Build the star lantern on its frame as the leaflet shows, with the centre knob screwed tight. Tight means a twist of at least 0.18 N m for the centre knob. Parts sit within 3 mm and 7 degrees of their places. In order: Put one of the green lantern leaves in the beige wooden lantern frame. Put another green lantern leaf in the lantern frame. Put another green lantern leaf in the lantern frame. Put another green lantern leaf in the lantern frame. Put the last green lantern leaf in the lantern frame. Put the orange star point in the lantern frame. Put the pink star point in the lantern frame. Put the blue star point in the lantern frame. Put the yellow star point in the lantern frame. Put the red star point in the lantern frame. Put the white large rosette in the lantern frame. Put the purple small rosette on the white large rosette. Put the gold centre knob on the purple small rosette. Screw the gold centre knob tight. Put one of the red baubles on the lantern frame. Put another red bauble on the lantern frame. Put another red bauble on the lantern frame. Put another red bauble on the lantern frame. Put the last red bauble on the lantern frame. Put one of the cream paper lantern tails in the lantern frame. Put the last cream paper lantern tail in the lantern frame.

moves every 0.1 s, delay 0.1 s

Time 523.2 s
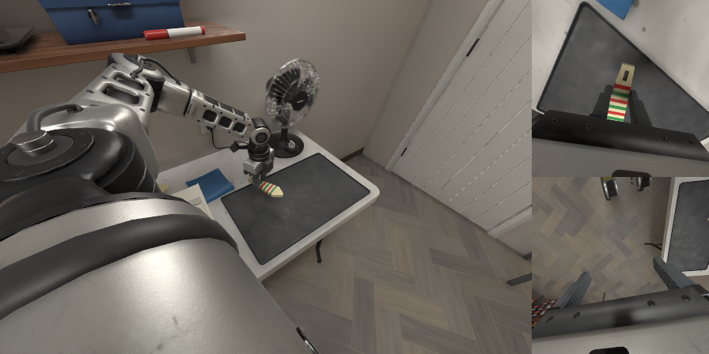C546 R589538262500600500434500575110e614515203 L499630364500600500554500584030e443536341 E549546

R500500500
hold
hold
L491500500500497500500
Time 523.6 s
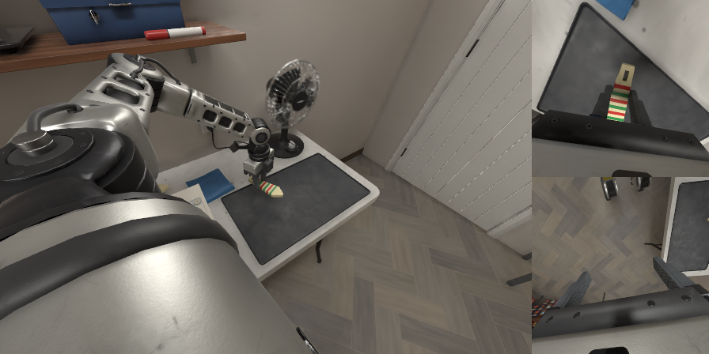C546 R589538262500600500434500575110e614515202 L499630364500600500554500584030e444536341 E549546

L480500499500494500500
L466499499500490500500
L457499498500487500500
L454499497500485500500
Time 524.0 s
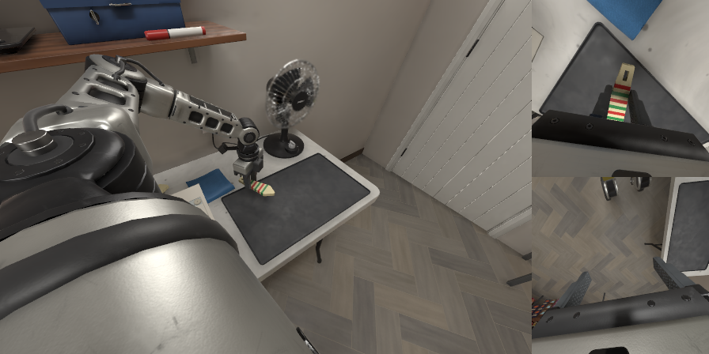C546 R589538262500600500434500575110e614515202 L486630364500600500542500591030e432535336 E549546

L455500496500485500500
L455500495499485500500
L454500495499485500500
L454499493500485500500
